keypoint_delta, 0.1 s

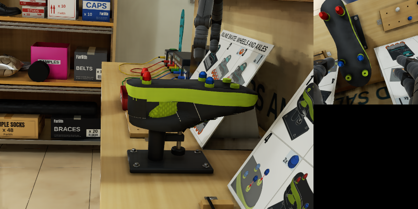R 112 102 895, -1 100 0, 23 0 97, 129, tips 0 -77 177, 15 75 178, -15 74 178. Base. Camera 359, 2 26 97, 100 -7 0

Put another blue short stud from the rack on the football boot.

R494498515541500511462501489t500506500i500489500m500489500 B500500500
